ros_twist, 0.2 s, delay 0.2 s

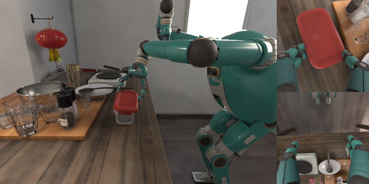R 438 -24 260, 0 0 -100, 0 100 0, 126, tips 0 -75 146, 12 74 147, -12 74 147. L 624 208 94, 34 39 -86, 91 -38 19, 90, tips 0 57 146, 12 -54 147, -12 -46 147. Camera 593 879 345, -1 -94 -34, -100 1 1

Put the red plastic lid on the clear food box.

right_twist: {linear: {x: 0.000, y: 0.000, z: 0.000}, angular: {x: 0.00, y: 0.00, z: 0.00}}
right_gripper: {position: 0.126}
right_thumb: {thumb_x: 0.000, thumb_y: 0.000, thumb_z: 0.000}
right_index: {index_x: 0.000, index_y: 0.000, index_z: 0.000}
right_middle: {middle_x: 0.000, middle_y: 0.000, middle_z: 0.000}
left_twist: {linear: {x: 0.004, y: -0.009, z: -0.012}, angular: {x: 0.00, y: 0.00, z: 0.00}}
left_gripper: {position: 0.075}
left_thumb: {thumb_x: 0.000, thumb_y: 0.000, thumb_z: 0.000}
left_index: {index_x: 0.000, index_y: 0.000, index_z: 0.000}
left_middle: {middle_x: 0.000, middle_y: 0.000, middle_z: 0.000}
